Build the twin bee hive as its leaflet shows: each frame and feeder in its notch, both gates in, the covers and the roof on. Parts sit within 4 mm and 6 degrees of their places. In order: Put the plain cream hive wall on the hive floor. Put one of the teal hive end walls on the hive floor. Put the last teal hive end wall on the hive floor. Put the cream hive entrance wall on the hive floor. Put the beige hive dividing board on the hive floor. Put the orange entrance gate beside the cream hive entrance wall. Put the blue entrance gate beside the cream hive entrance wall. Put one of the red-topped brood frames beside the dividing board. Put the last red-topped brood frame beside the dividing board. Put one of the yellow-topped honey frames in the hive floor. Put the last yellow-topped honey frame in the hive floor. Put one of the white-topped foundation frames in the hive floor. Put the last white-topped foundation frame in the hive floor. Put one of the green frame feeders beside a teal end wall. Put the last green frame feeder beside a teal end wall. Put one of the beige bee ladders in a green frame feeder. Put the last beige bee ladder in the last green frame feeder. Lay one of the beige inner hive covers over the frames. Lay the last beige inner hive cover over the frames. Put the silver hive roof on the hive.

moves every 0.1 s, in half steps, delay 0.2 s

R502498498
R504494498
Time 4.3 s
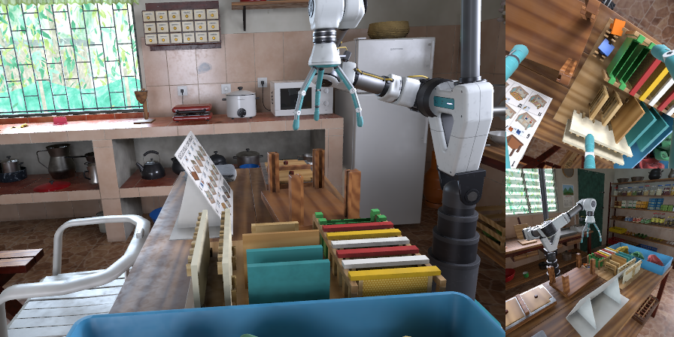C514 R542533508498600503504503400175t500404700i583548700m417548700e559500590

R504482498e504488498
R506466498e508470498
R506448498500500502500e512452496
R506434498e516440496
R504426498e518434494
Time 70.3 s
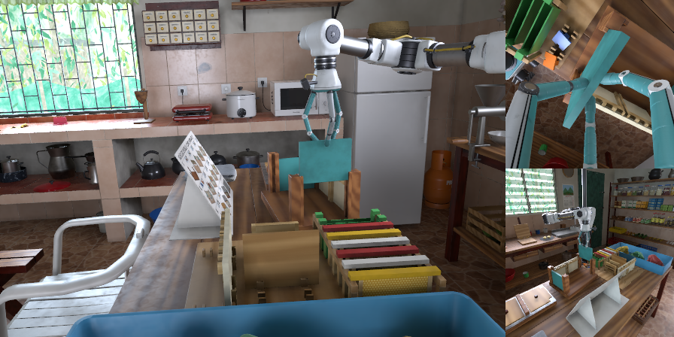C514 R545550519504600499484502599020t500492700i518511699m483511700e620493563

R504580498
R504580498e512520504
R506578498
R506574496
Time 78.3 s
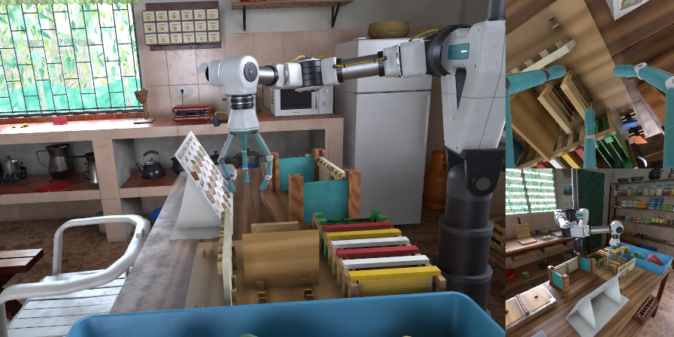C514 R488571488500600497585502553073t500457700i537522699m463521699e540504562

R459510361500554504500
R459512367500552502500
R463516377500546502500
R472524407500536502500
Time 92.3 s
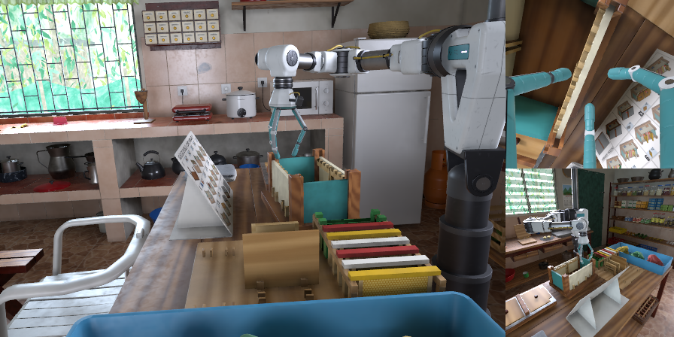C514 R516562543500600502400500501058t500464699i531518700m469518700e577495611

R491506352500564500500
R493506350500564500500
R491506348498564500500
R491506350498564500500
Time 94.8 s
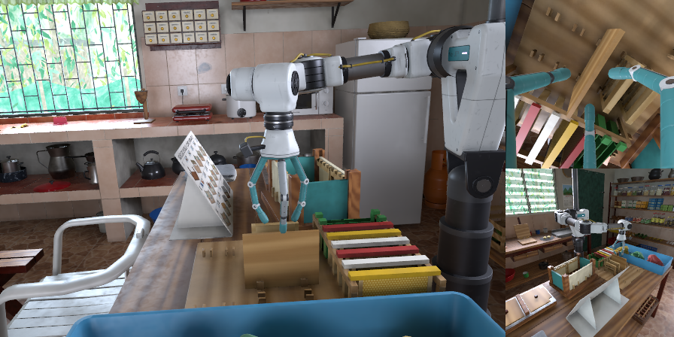C514 R508576442502600498495503600059t500464699i531518700m469518700e534503527

R504544498
R504544498
R502532498
hold
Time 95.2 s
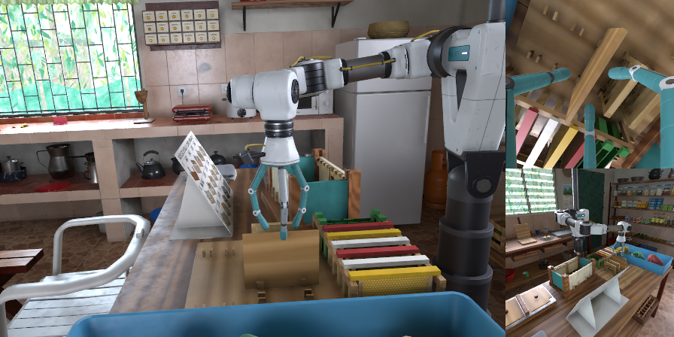C514 R508581442502600498496503600059t500464699i531518700m469518700e534505527

hold
hold
hold
Rt500514500i490494500m510494500
Rt500511502i486492500m514492500
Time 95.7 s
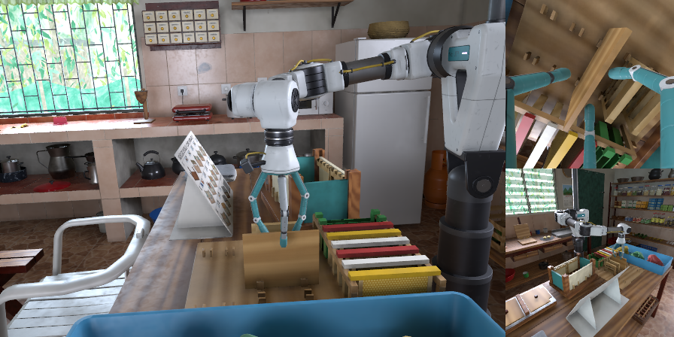C514 R508584442502600497496503600059t500464699i531518700m469518700e534507527

Rt500512502
Rt500513500
Rt500516498
Rt500514498
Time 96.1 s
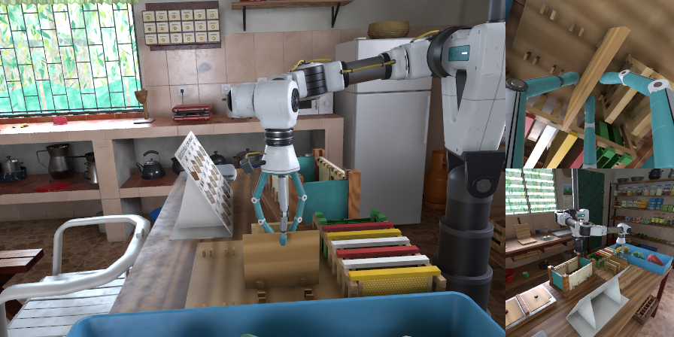C514 R508584442502600497496503600029t500479701i518510700m482510700e534507527

hold
Rt500507498
Rt500509497i500498499m500498499
Rt500511496i500497499m500496499
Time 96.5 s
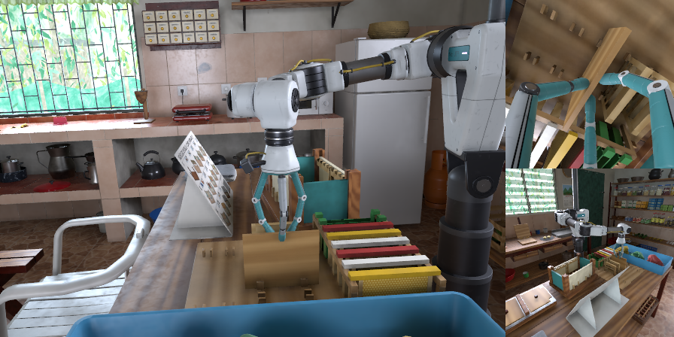C514 R508584442502600497496503600019t500493700i517511700m483511700e534507527

Rt500512495i500495499m500494498
Rt500512494i500493499m500492498
Rt500512494i499491499m500490498
hold
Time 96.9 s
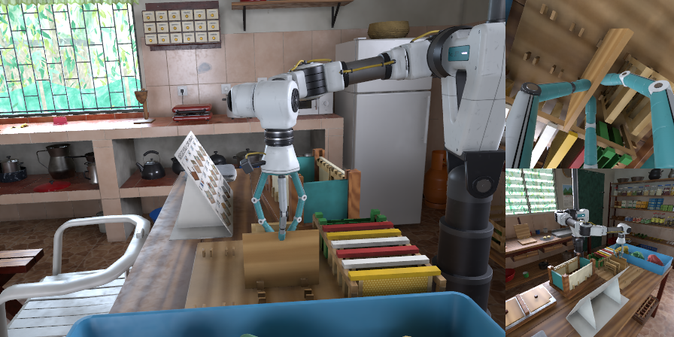C514 R508584442502600497496503600018t500496699i517512700m482512699e534507527

R502494498
R502476496
R502450496
R502418496
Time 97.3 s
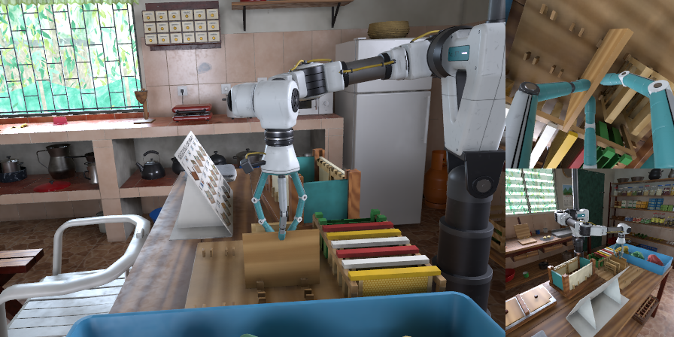C514 R508584442502600497496503600018t500495698i517511700m482511699e534507527

R502390498
R504368504
R508354516
R517354538500498500500
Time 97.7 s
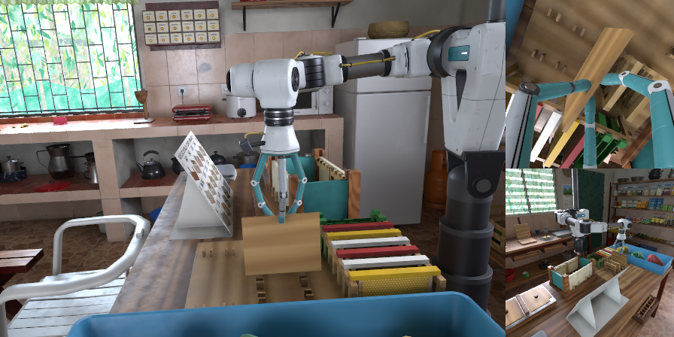C514 R508572442502600497496503600018t500495698i517512700m482511699e534502527

R525364565
R532386595500496502500
R535408617
R541430633502496502500e523458631
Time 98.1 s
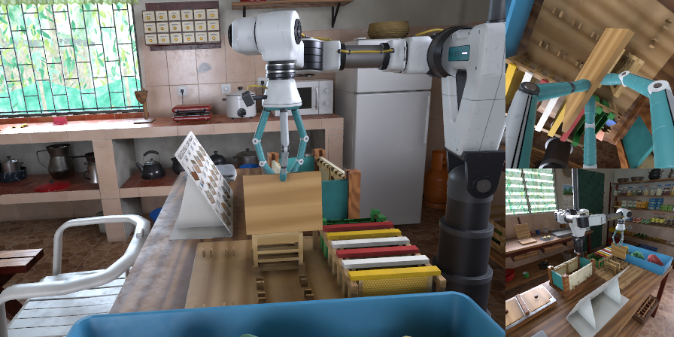C514 R510550448501600497495503600018t500495698i517512700m482511699e533490532

R543446641502496502500e535454643
R547456645502496502500e545460647
R549462645502496502500
R549466645502496502500
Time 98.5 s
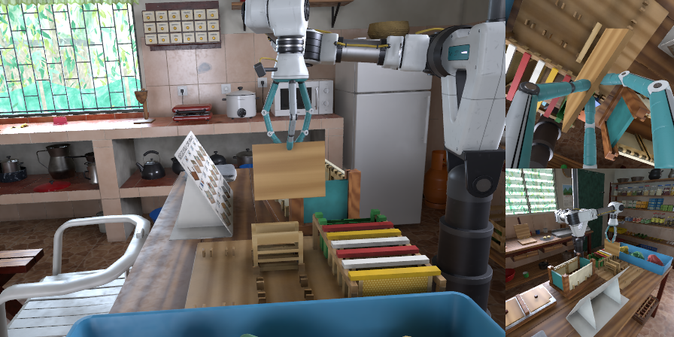C514 R515539469499600497493503600018t500495698i517512700m482511699e536483552

R547466645
R543468643500496502500
R543468643500496502500
R543470641502496502500e595496624
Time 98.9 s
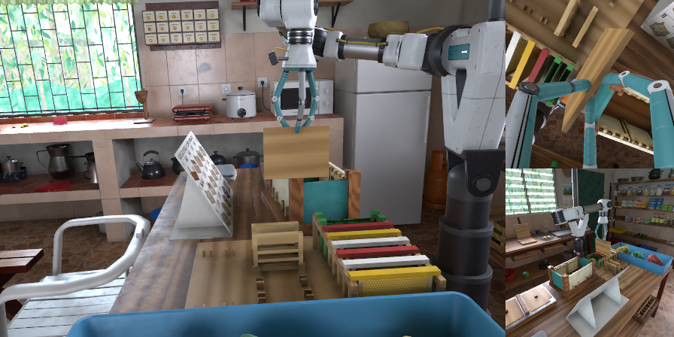C514 R522534492498600497491503600018t500495698i517512700m482511699e545480574

R543470643502496502500e611484622
R545468643502496502500e623478617
R547466645502496502500
R549466645500496502500
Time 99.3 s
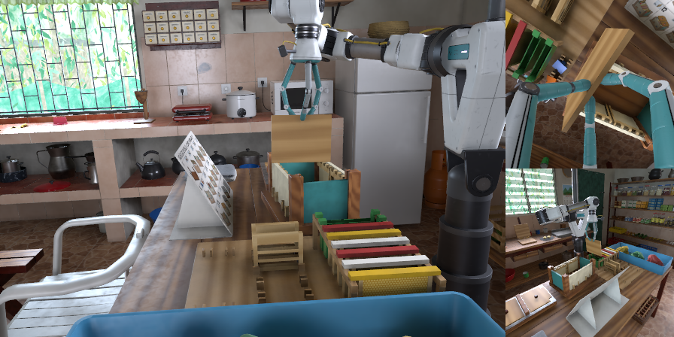C514 R528529515496600496488503599018t500495698i517512700m482511699e559479594

R549472643500494502500
R547492639
R545518631502496502500
R536556607
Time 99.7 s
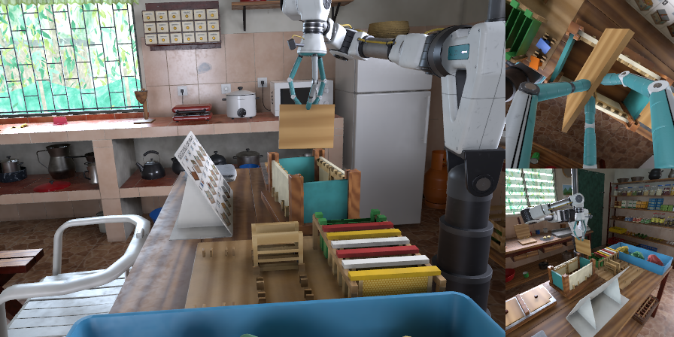C514 R535525539494600496486504599018t500495698i517512700m482511699e580479611

R524582577502498502500
R515588544
R510572520
R508544506
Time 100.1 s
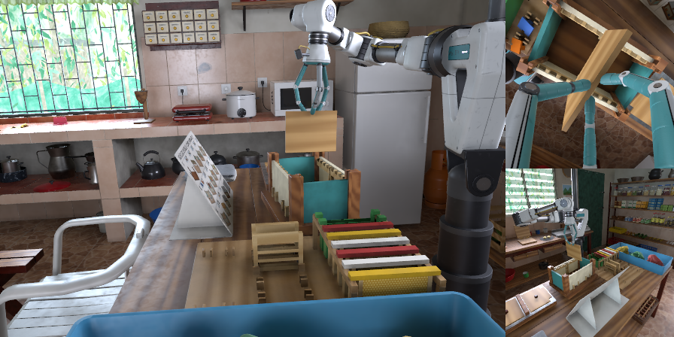C514 R541533556493600496484503599018t500496698i518512700m482511699e600485621

hold
R502506498
hold
hold
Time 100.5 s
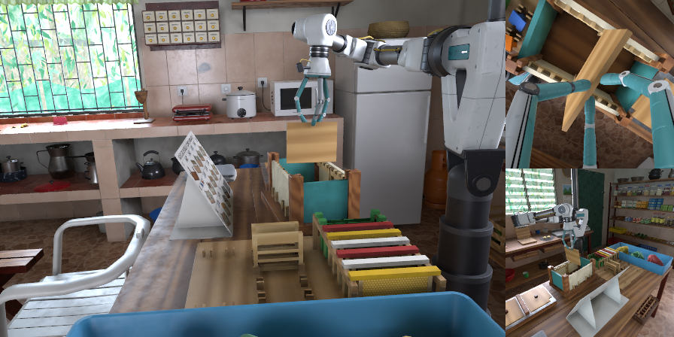C514 R541541558493600496484503599018t500496698i518512700m482511699e605488623

R502498496
hold
hold
hold
R502496494
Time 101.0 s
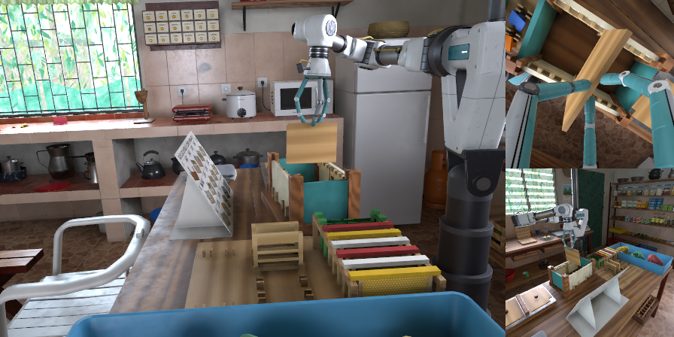C514 R541541558493600496484503599018t500496698i518512700m482511699e605489623

hold
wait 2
R502498498
hold
hold
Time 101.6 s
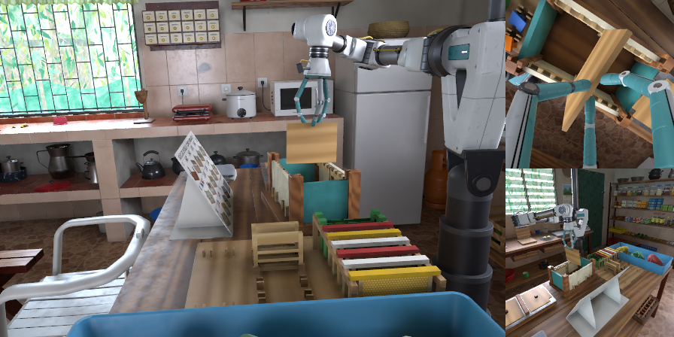C514 R541541557493600496484503599018t500496698i518512700m482511699e605488623

R502502498504498504500e512494500
R500504498510496506500
R500508498512496510500
R500508498512496510500
hold
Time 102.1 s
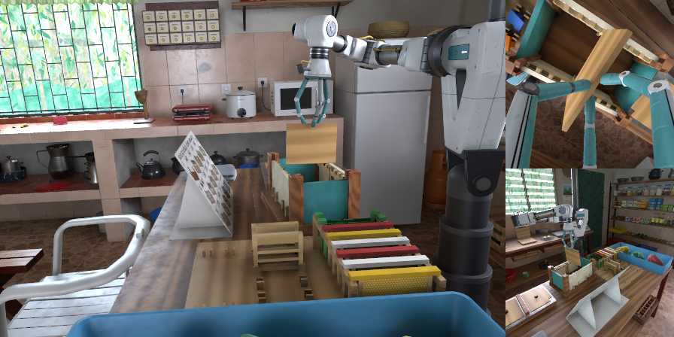C514 R541542558492600498483501599018t500496698i518512700m482511699e605488623

hold
hold
hold
hold
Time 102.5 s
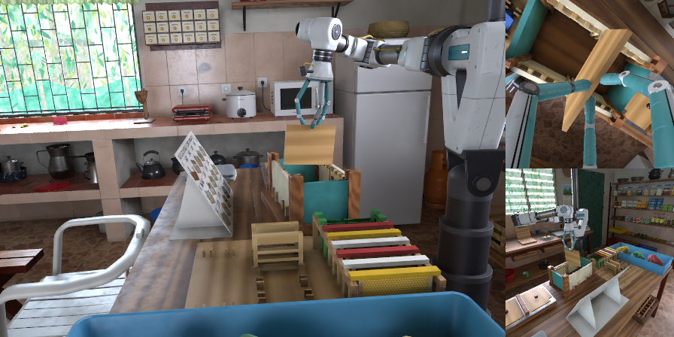C514 R541543558488599503482495598018t500496698i518512700m482511699e605488623

R500500496
R500502494
R500504496
R500506496
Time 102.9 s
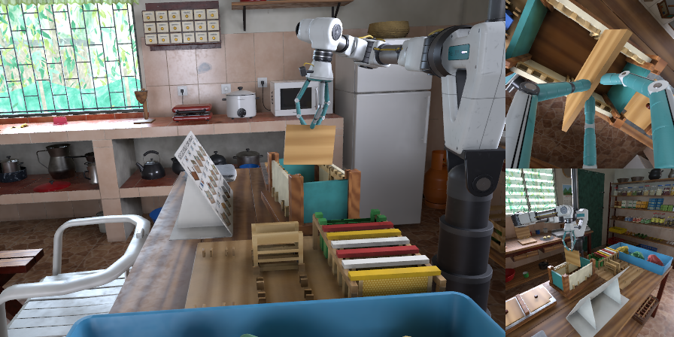C514 R541543558488599503482495598018t500496698i518512700m482511699e605488623

R502510496
R502512496
R502512496
R502510498
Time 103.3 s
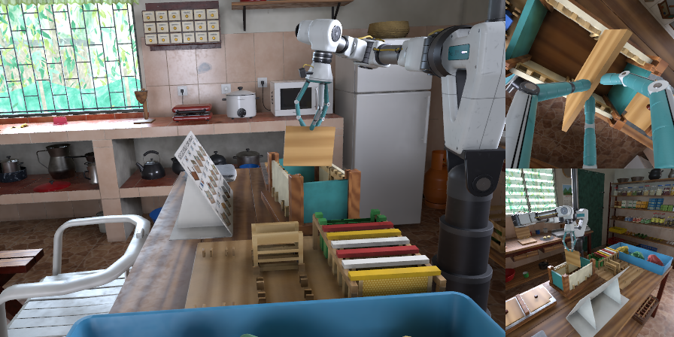C514 R540545558488599503482495598018t500496698i518512700m482511699e604488623

R504506498
R508504498
R510500498
R510500498
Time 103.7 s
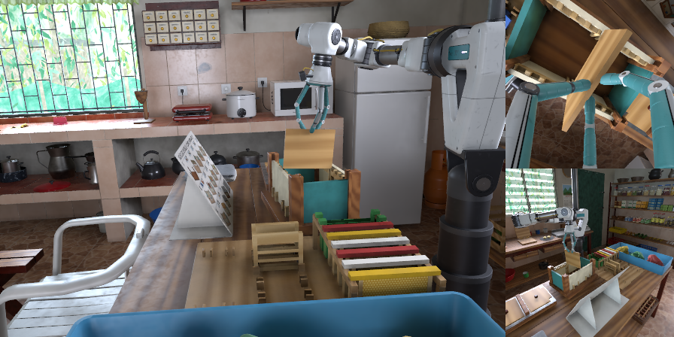C514 R540547558488599503482495598018t500496698i518512700m482511699e605489623

R504502498502500498500
R498504496502500494500
R492506496502500492500
R488506494502500490500
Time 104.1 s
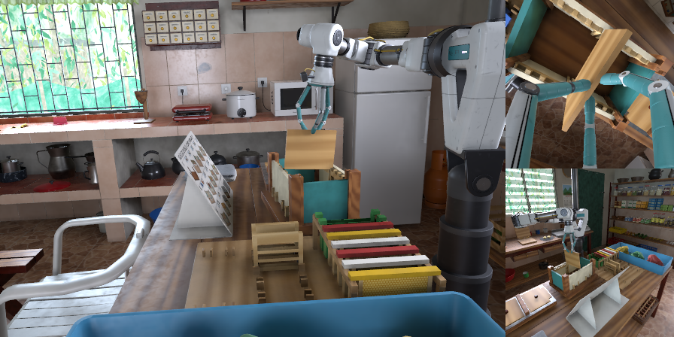C514 R541547558488599503482495598018t500496698i518512700m482511699e606489623

R488506496502500490500
R490506496502500492500
R494508496
R496508496500500496500
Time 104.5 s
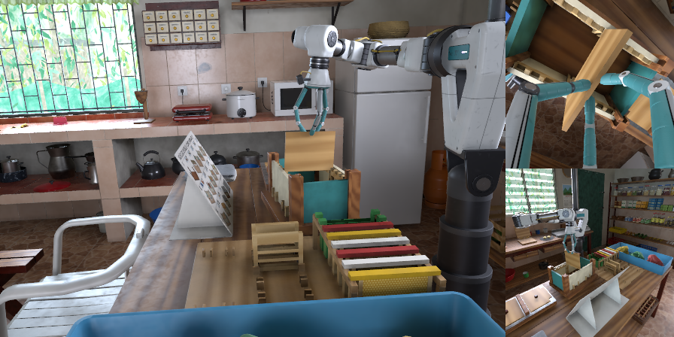C514 R540549558493600504481495598018t500496698i518512700m482511699e601489622

R498508496
R496508494500500498500
R496508494
R496506496
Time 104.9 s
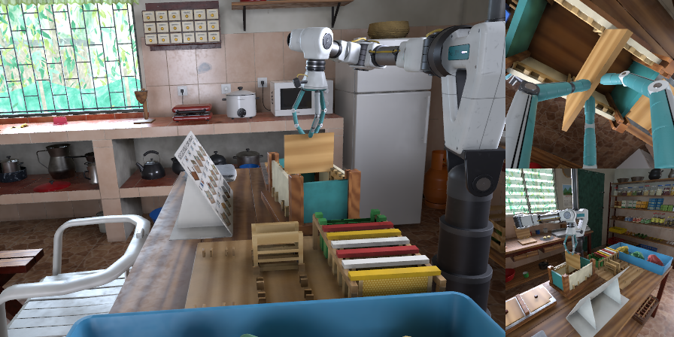C514 R539551558495600504481495598018t500496698i518512700m482511699e599490621

hold
hold
hold
R502516498
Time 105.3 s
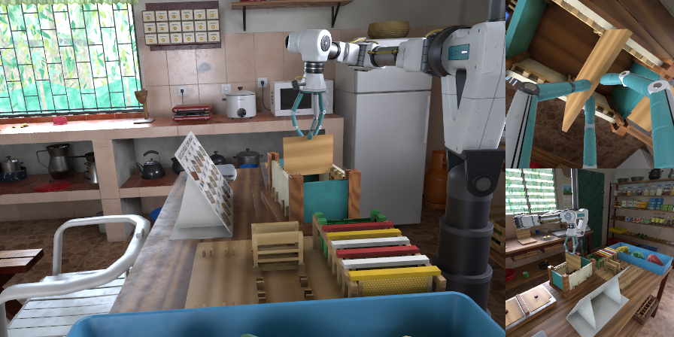C514 R538552557496600504481495598018t500496698i518512700m482511699e598490621

R502536498
R504556498
R504566498
R502572498500500500500
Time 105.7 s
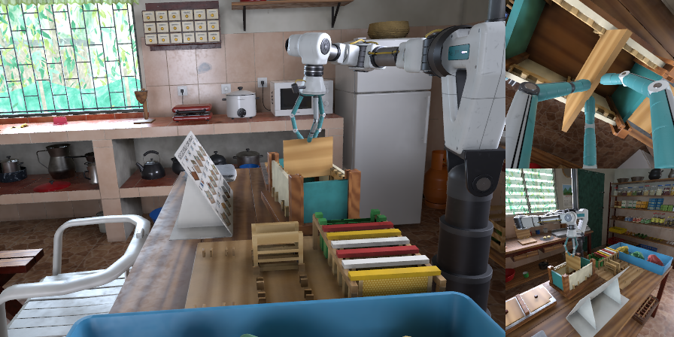C514 R538555558496600504481495598019t500496698i518512700m482511699e598491621

R502576496
R500574496
R498568496e504518500
R500556498e504508500
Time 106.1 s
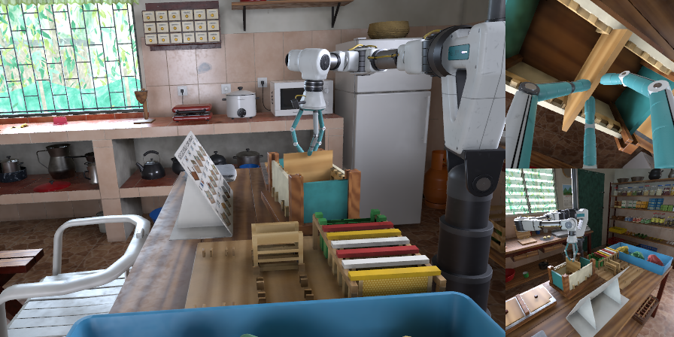C514 R538567558496600504481495598019t500496698i518512700m482511699e599494621

R500544498e504506500
R500526498e508506502
hold
hold
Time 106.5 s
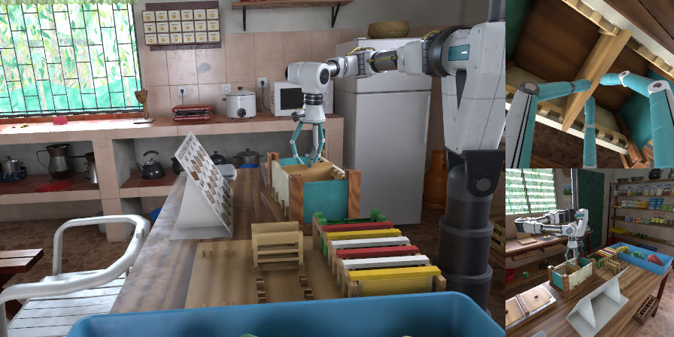C514 R538576558497600504481495598019t500496698i517512700m481511699e598496621

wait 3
Rt500500501i500499500m501499500
R500496496t500501500i499500500m500500501
R500492496t500499500i501500500m499500500
R502484496t500499499i502500500m498500500
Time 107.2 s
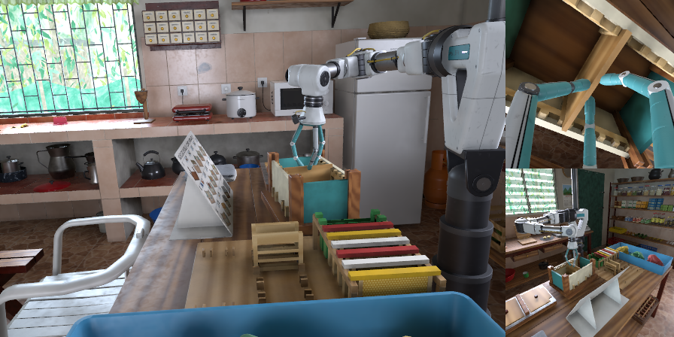C514 R538578558496600504481495598020t500494699i517512700m481511699e598497621

R502468496t500498499i503501500m498501499
R502456498i503501500m497501500
R502460498t500487501i507503500m493504500
Rt500479501i511505499m489506500
